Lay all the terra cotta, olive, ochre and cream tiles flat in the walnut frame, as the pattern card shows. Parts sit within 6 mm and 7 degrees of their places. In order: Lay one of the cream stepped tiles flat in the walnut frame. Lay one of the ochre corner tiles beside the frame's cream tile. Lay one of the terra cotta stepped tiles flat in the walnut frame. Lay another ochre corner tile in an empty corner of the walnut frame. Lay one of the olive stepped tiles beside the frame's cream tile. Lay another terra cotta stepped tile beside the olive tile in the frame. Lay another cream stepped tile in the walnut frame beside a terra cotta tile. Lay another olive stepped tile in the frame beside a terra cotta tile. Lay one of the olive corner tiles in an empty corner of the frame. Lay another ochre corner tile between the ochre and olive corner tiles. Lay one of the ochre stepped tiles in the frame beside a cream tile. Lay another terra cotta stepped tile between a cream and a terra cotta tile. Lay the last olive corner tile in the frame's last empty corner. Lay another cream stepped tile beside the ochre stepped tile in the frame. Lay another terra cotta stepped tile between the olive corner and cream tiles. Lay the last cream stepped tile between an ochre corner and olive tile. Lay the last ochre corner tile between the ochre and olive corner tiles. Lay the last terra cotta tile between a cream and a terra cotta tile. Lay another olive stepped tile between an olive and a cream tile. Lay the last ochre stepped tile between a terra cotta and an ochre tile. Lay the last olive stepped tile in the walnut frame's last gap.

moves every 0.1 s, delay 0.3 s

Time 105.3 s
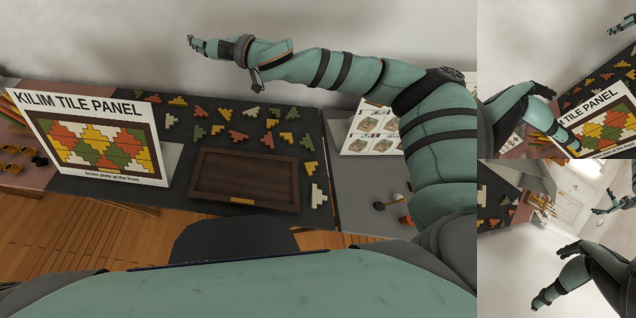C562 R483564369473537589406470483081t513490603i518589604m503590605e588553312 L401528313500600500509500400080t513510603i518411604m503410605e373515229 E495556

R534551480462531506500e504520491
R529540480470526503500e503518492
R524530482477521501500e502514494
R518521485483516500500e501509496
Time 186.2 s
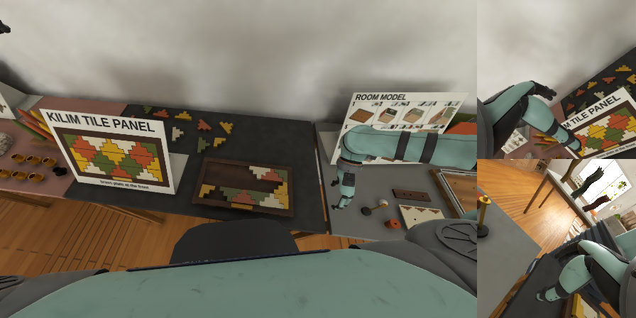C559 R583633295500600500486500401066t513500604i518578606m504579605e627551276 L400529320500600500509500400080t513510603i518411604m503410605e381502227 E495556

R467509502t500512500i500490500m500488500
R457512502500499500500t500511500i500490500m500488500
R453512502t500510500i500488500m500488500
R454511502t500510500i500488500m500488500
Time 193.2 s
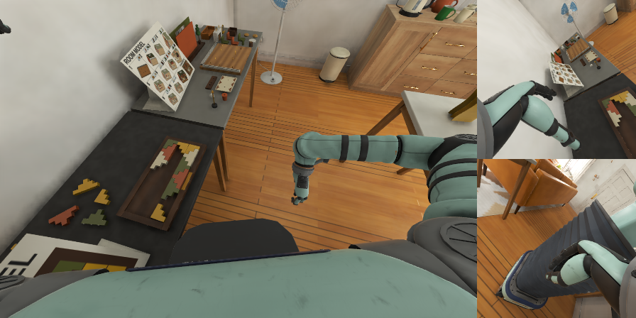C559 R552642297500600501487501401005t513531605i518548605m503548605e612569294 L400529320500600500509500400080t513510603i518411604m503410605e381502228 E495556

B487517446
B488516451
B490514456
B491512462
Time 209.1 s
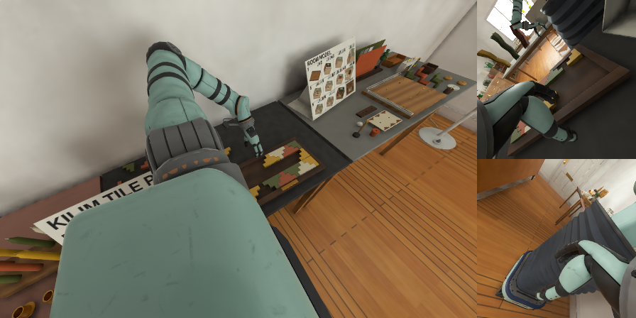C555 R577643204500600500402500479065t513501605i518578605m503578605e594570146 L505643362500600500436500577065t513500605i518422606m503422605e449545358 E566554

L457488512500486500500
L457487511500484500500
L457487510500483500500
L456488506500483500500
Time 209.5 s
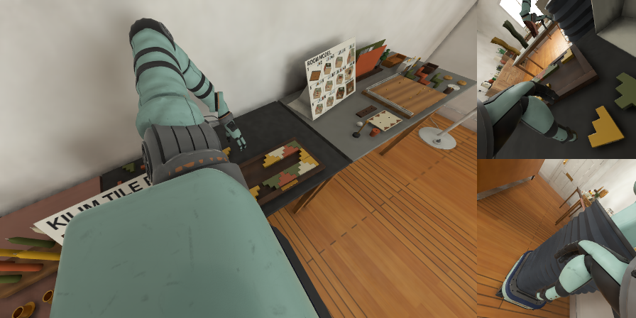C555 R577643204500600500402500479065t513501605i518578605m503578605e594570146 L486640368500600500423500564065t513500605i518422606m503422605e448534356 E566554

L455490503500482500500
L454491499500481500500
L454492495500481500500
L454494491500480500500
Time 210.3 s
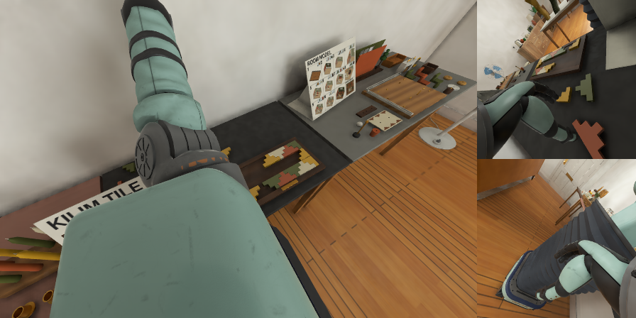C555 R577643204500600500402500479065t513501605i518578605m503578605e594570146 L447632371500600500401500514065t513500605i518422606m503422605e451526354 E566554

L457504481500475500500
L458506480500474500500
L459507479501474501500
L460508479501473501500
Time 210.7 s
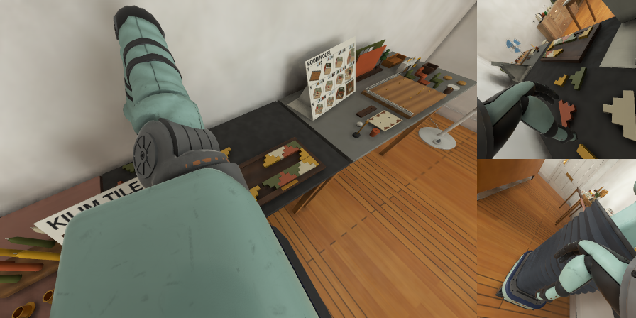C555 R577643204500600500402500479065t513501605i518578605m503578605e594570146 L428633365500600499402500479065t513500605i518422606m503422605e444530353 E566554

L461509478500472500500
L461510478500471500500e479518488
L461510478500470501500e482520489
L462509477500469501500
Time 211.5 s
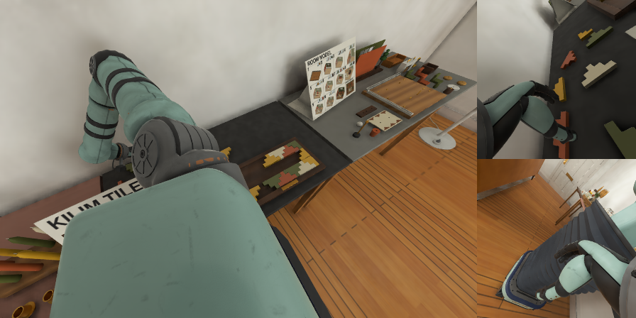C555 R577643204500600500402501479065t513501605i518578605m503578605e594570146 L392641346501600499452500412065t513500605i518422606m503422605e425545343 E566554

L462502477500465500500
L465505479500467501500
L470508482500470501500
L479508487500477501500
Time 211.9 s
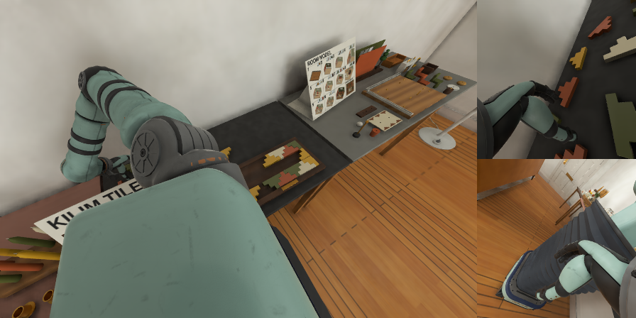C555 R577643204500600500402501479065t513501605i518578605m503578605e594570147 L375643336501600500501500400065t513500605i518422606m503422605e418550337 E566554

L487506492500484501500
L494503496500492500500
hold
hold
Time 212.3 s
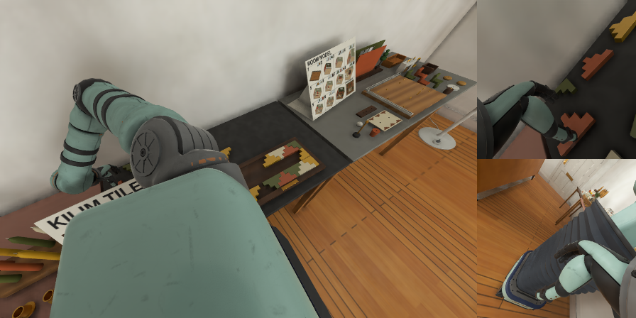C555 R577643204501600500402501479065t513501605i518578605m503578605e594570147 L362646328500600500543500410065t513500605i518422606m503422605e415554333 E566554

hold
hold
hold
L501499500
hold
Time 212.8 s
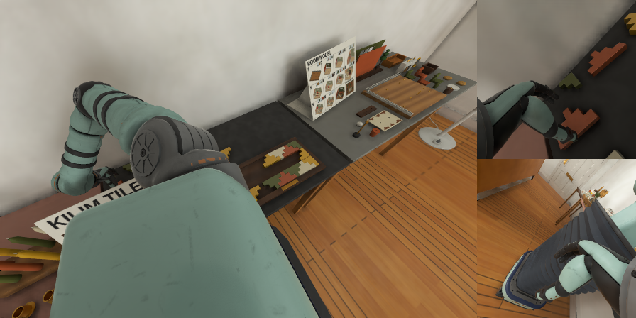C555 R577643204501600500402501479065t513501605i518578605m503578605e594570147 L360647327500600500549500413065t513500605i518422606m503422605e414555332 E566554

L501498500
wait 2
L501508497499500500500
L501516494
L501516495499500501500
L501512498t500499500i499502500m500503500
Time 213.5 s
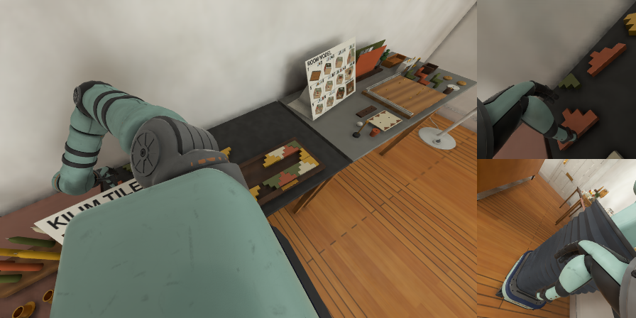C555 R577643204500600500402501479065t513501605i518578605m503578605e594570147 L360648327500600500549500413065t513500605i518422606m503422605e415555333 E566554

L500507499t500493500i499508500m500508500
L500502500t500490500i500511500m500512500
L501500500t500490500i500511500m500512500
Lt500491500i500511500m500512500
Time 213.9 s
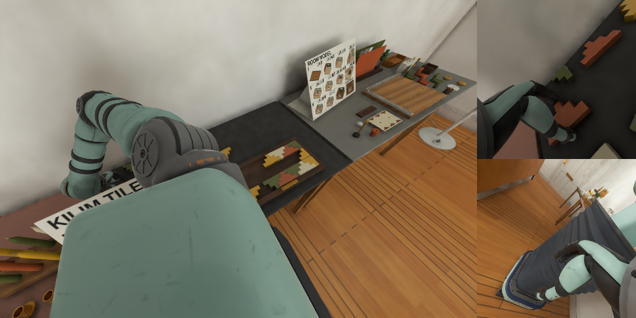C555 R577643204501600500402501479065t513501605i518578605m503578605e594570147 L361655326500600499549499413063t513499605i518423606m503423605e414559330 E566554

Lt500496500i500502500m500501500
L500497500t501482498i500509499m500504498
L500493500t502469494i499516497m500507497
L501488500t502466493i499519496m501510497
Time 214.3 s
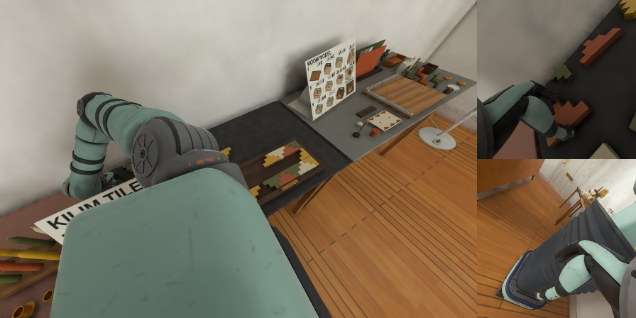C555 R577643204500600500402501479065t513501605i518578605m503578605e594570147 L360655326500600499549499413049t513494605i518433606m503433606e413560330 E566554

L503483501500504500500t502466492i499522495m501513497
L506479504500510500500i500523495m501514497
L513476513501518499500i500522495
L522476521501524499500t503466491m500513497
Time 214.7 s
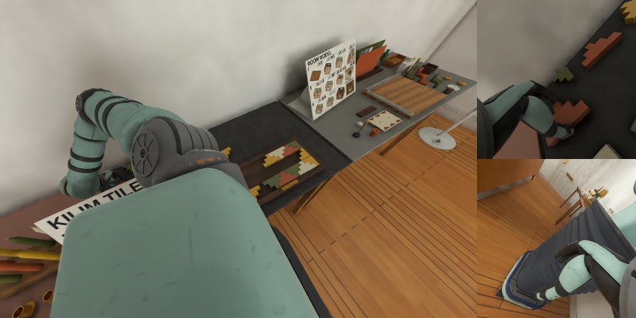C555 R577643204501600500402501479065t513501605i518578605m503578605e595570146 L361652326500600499549499413047t513491605i517432606m503432605e414558331 E566554

L534485530500528499500
L543494536500530499500
L548498537500531499500
L550498535500531499500
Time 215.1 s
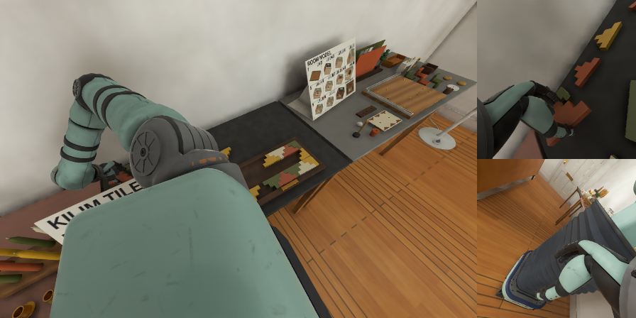C555 R577643204501600500402501479065t513501605i518578605m503578605e595570147 L368643333500600500521500402047t513492605i518433606m504432605e416552335 E566554

L552498532500531499500
L554498528500530499500
L556498526500530499500
L557498524500529500500
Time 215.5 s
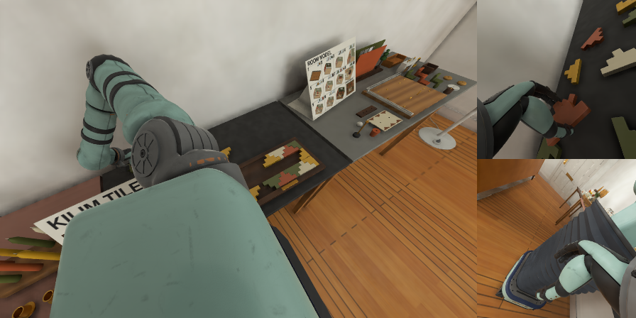C555 R577643204501600500402501479065t513501605i518578605m503578605e594570146 L388643349500600500476499403047t513492605i518433606m504432605e424546342 E566554

L558499521500528500500
L559499518500528499500
L559498515500528499500
L559498513500528499500
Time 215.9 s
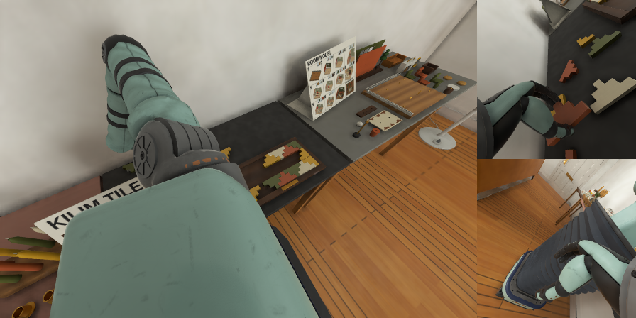C555 R577643204501600500402501479065t513501605i518578605m503578605e594570146 L413643360499600500437499423047t513492605i518433606m504432605e434539349 E566554

L561498511500527499500
L561498509500526499500
L561497506499526500500
L561497504499526500500
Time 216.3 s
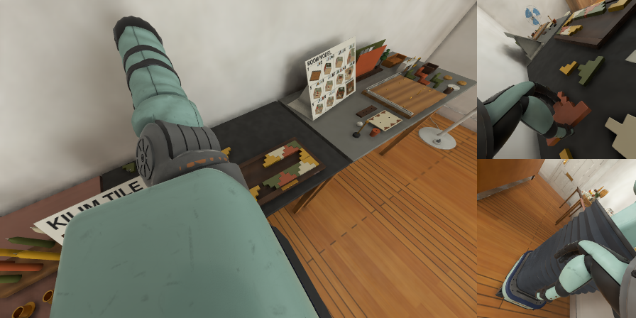C555 R577643204500600500402500479065t513501605i518578605m503578605e594570146 L438643367500600500411500455047t513492605i518433606m504432605e442533353 E566554

L561498502500525499500
L561498500500524499500
L560497497500523500500
L560497495500523500500
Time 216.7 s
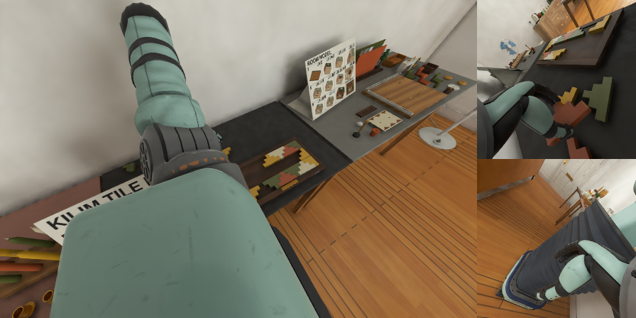C555 R577643204500600500402500479065t513501605i518578605m503578605e594570146 L464643369499600499400499492047t513492605i518433606m504432605e448529355 E566554

L560497495500522499500
L559498494500522499500
L558498492500521500500
L558498490500521501500
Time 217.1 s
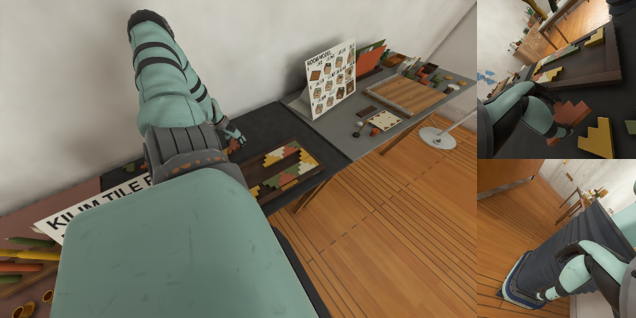C555 R577643204500600500402500479065t513501605i518578605m503578605e594570146 L491643368500600500404500528047t513492605i518433606m503432605e449532356 E566554

L558498488500521500500
L559497487501520500500e535531511
L558498486501519500500e541528509
L557498485500519500500
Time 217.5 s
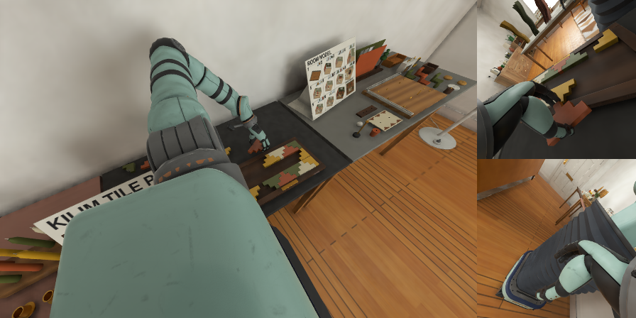C555 R577643204500600500402500479065t513501605i518578605m503578605e594570146 L517643365500600499418500557047t513492605i518433606m503432605e453545359 E566554

L553499485500517500500
L546501485501515499500
L534501488501511499500
L522500492501507500500
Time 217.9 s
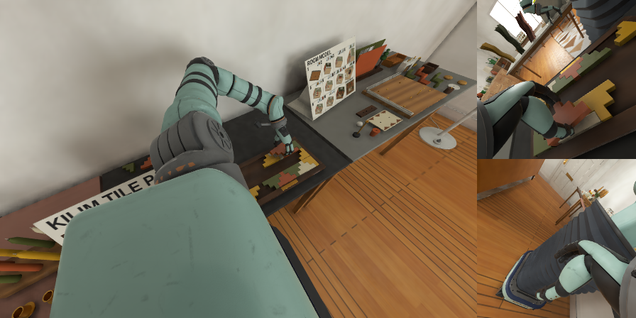C555 R577643204500600500402500479065t513501605i518578605m503578605e594569146 L543643360499600499438500579047t513492605i518433606m503432605e469558363 E566554

L511499496
L503499498500501499500
hold
hold
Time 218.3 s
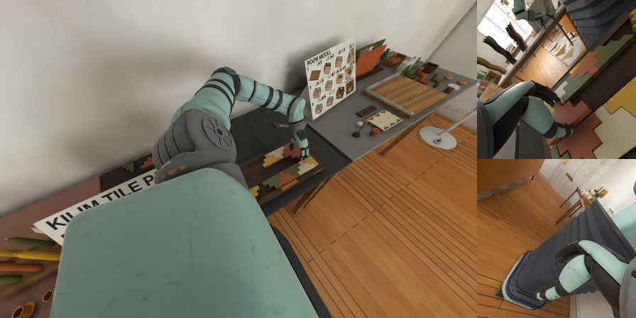C555 R577643204500600500402500479065t513501605i518578605m503578605e593569146 L556644356499600500451500587047t513492605i518433606m503432605e484565363 E566554

hold
Lt504466492
L498498499
hold
L498498499
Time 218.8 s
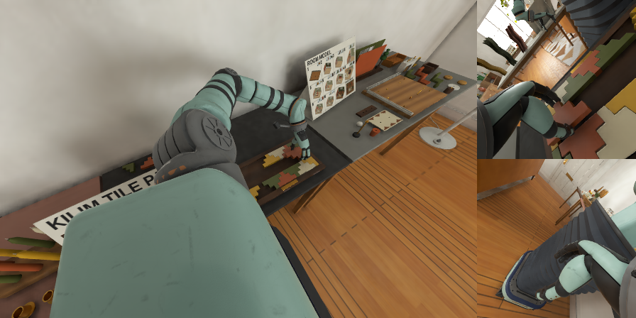C555 R577643204500600500402500479065t513501605i518578605m503578605e594569146 L557644355500600500451500587047t513492605i518433606m503432605e486566362 E566554

hold
hold
hold
L500502498500501500500
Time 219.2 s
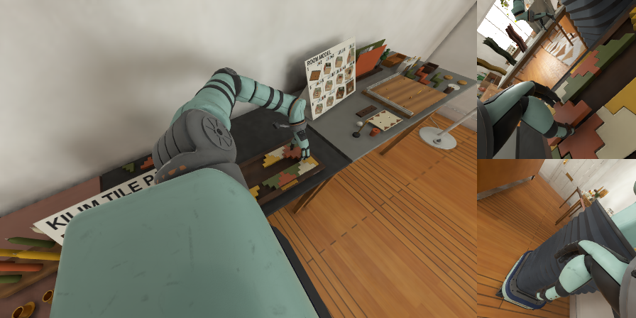C555 R577643204500600500402500479065t513501605i518578605m503578605e594569146 L556644355500600500451500587047t514492605i518433606m503432605e485566363 E566554

L501506497501502499500
L500506498
L500503499
L499502499
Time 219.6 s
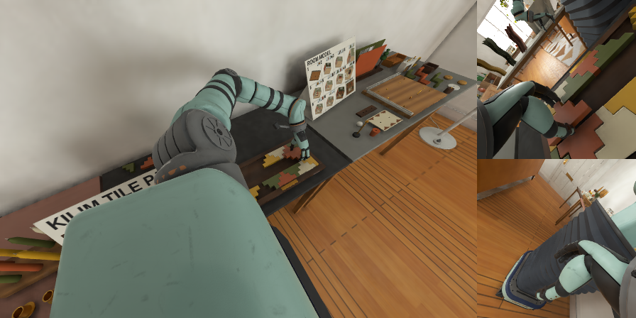C555 R577643204500600500402500479065t513501605i518578605m503578605e594569146 L556646355500600500452500588047t514492605i518433606m503432605e485566362 E566554

L499501499
L500500499
L501499500t501474495i499516497m500509498
Lt500491500i500506500m500503500
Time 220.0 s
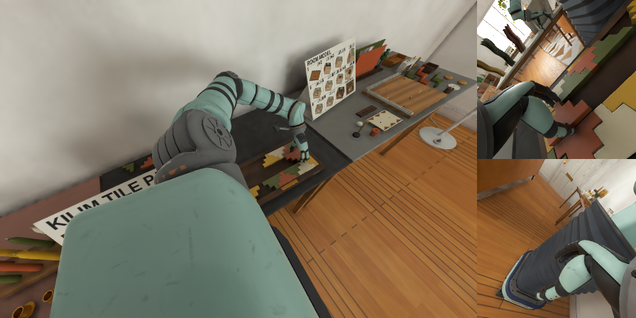C555 R577643204500600500402500479065t513501605i518578605m503578605e593569146 L556648355501600500452500588047t514492605i518433606m503432605e486568362 E566554

L500499500t500501500i500499500m500499500
Lt500501500i500499500
L499497499t500501500i500498500m500498500
L499491499t500501500i500497500m500497500
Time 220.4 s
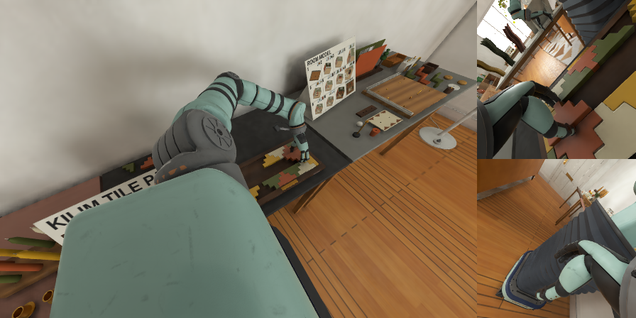C555 R577643204500600500402500479065t513501605i518578605m503578605e594569146 L557648355501600500452500588048t514493605i518432606m503432605e487568362 E566554

L498486500t500505500i500494500m500494500
L491487501500497500500t500507500i500491500m500490500
L481491503499494500500t499505500i500493500m500493500
L467494507499490500500
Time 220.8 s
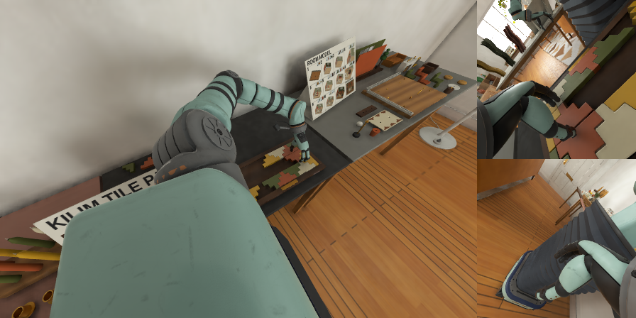C555 R577643204500600500402500479065t513501605i518578605m503578605e593569146 L557646355501600501452500588053t514495605i518430606m503430605e486567362 E566554

L455495510500485501500t499499500
L446496511500482501500
L440498510499480500500
L438499509499479500500
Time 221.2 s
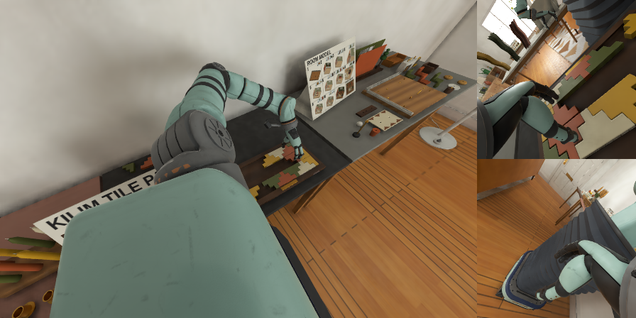C555 R577643204500600500402500479065t513501605i518578605m503578605e593569146 L546643358501600500442500581066t513501605i518422606m503422605e477562363 E566554

L438499508500478500500
L438499506500477500500
L438498504499477500500
L440498502499477500500
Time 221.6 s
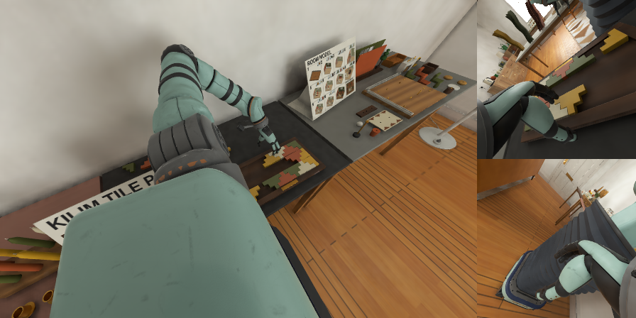C555 R577643204500600500402500479065t513501605i518578605m503578605e594569146 L521643362500600500420500560065t513500605i518422606m503422605e457549361 E566554

L441499500499477500500
L440500499500476500500
L439499499501475500500
L438498498501474500500
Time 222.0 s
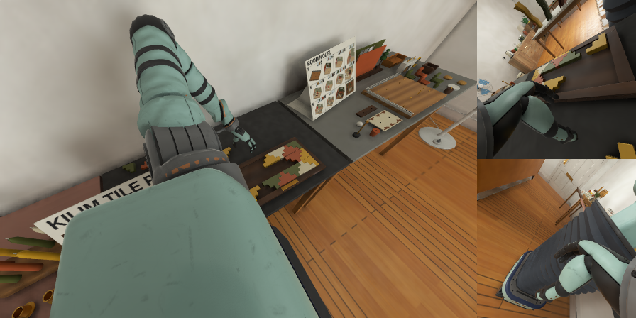C555 R577643204500600500402500479065t513501605i518578605m503578605e594569146 L494642364500600499404500528065t513500605i518422606m503422605e449534356 E566554

L437499495501473500500
L437499493501472500500
L437499491500471500500
L438499490500471500500
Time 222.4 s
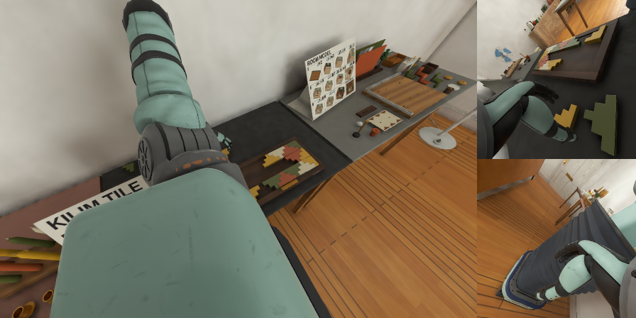C555 R577643204500600500402500479065t513501605i518578605m503578605e594570146 L467643363500600499400500490065t513500605i518422606m503422605e450527355 E566554

L438499489501471500500
L438499488501470500500
L439499487500469499500
L439499487500469499500
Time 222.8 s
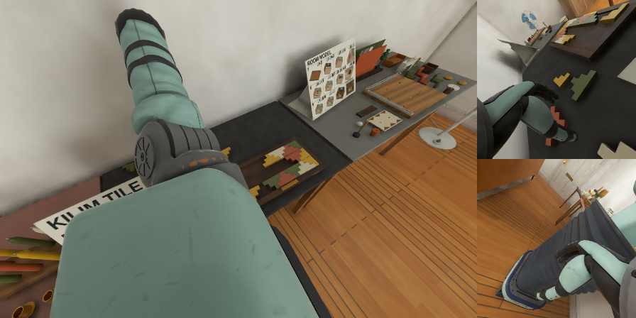C555 R577643204500600500402500479065t513501605i518578605m503578605e594570146 L440643360500600499414499449065t513500605i518422606m503422605e445531354 E566554

L439499487500468500500
L439499488501467501500
L439499490501467500500
L439499492500466500500
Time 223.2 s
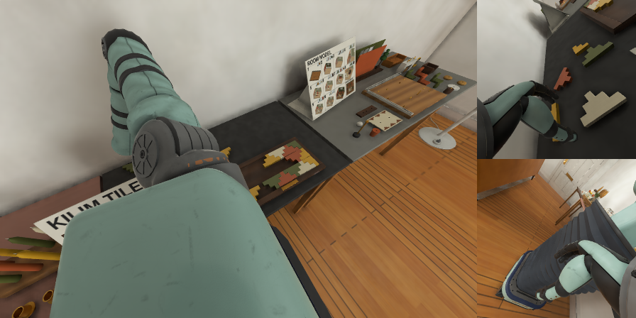C555 R577643204500600500402500479065t513501605i518578605m503578605e594570146 L413643354501600499446500416065t513500605i518422606m503422605e435537350 E566554

L440500494500466500500
L444504496501467500500
L451509498501470501500
L462510500500476501500
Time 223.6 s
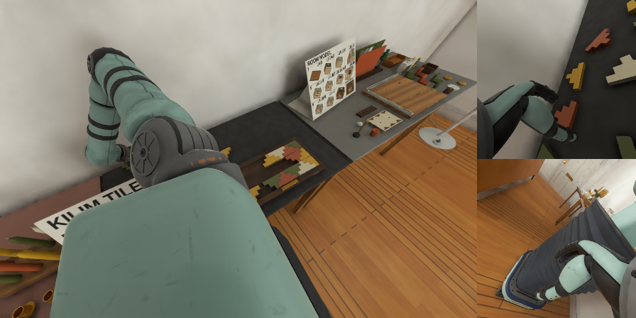C555 R577643204500600500402500479065t513501605i518578605m503578605e594570146 L386642351500600499493499400065t513500605i518422606m503422605e426543344 E566554

L475509501500483500500
L488505500500490500500
L497502500
hold
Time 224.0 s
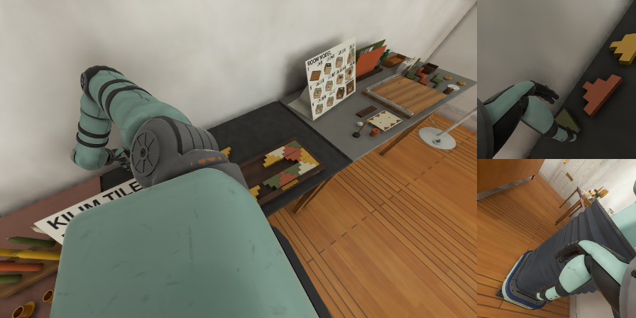C555 R577643204500600500402501479065t513501605i518578605m503578605e595570146 L366646350501600500532500405065t513500605i518422606m503422605e420549339 E566554

hold
hold
hold
L502499500
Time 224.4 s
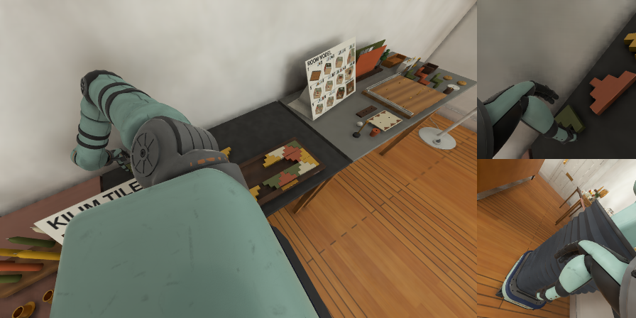C555 R577643204500600500402501479065t513501605i518578605m503578605e594570146 L363647350500600500538500407065t513500605i518422606m503422605e419551337 E566554

hold
hold
hold
L501508499
L500517498
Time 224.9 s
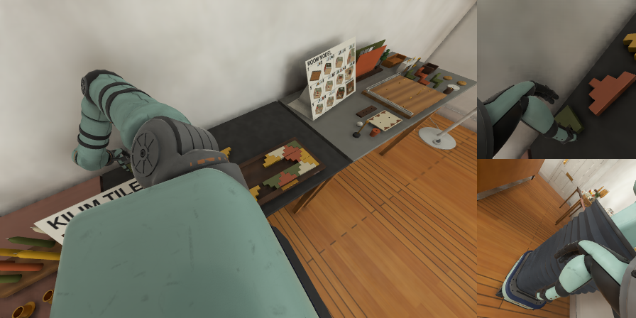C555 R577643204501600500402501479065t513501605i518578605m503578605e594570146 L364647350501600500538500407065t513500605i518422606m503422605e419551338 E566554

L500517499501500501500
L500512499t500499500i500501500m500503500
L500507499t500493500i500507500m500508500
Lt500489500i500510500m500512500
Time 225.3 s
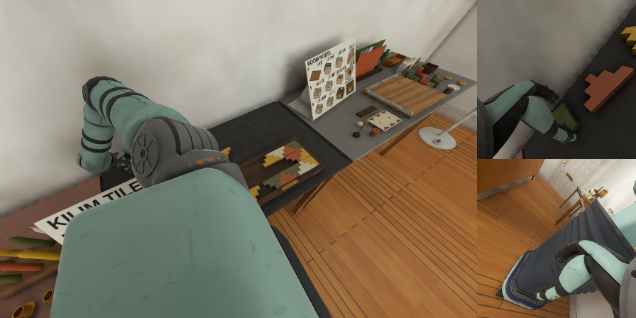C555 R577643204500600500402501479065t513501605i518578605m503578605e594570146 L364652350501600500538500407065t513500605i518422606m503422605e418554336 E566554

L501500499t500489500i500510500m500512500
Lt500490500i500510500m500512500
Lt500501500i500499500m500501500
L500497499t500488499i499506499m500504499
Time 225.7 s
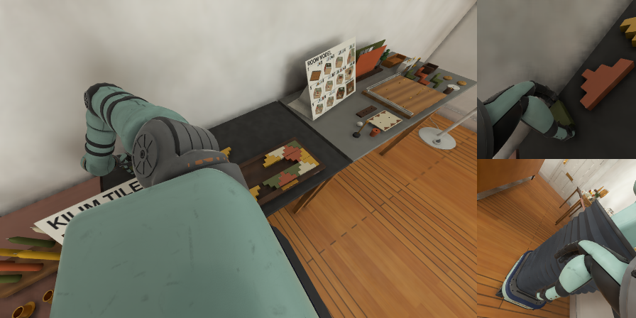C555 R577643204501600500402501479065t513501605i518578605m503578605e594570146 L364656350500600500538501407051t513493605i518429606m504430606e417557335 E566554

L500493499t501474496i499513498m500507498
L501489500500501500500t502466492i499520496m500511497
L504487500500505500500
L507485499500511500500t502466491i500522495m501515496
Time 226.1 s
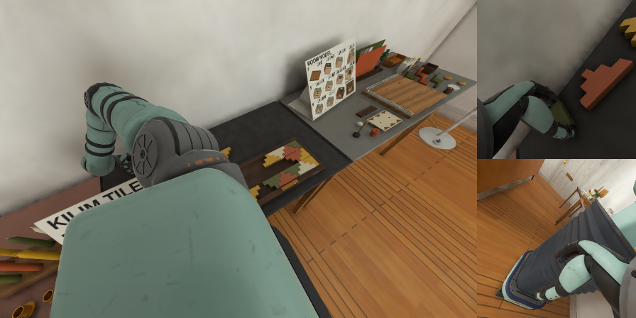C555 R577643204500600500402501479065t513501605i518578605m503578605e594570146 L364655350500600500538501407049t513493605i518431606m503431606e417557335 E566554

L512480499500520500500
L517477499499527499500
L525480500499532499500e505491506
L532486500500536499500
